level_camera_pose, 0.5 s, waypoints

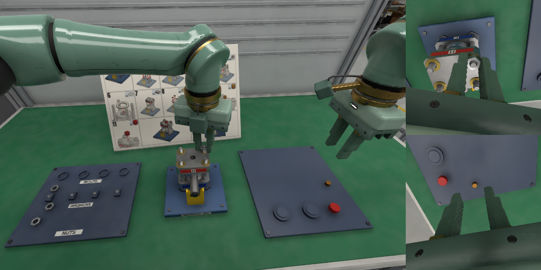R 294 290 285, 0 100 0, -8 0 100, 30. L 3 316 316, 2 100 0, 96 -2 -27, 16. Base. Camera 431, 0 67 75, 100 0 0
R574572321500600500492500600030 L501579329502600500596498473016 B500500500

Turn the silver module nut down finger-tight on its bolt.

R573572321500600500492500600030 L501579329503600499563497422011
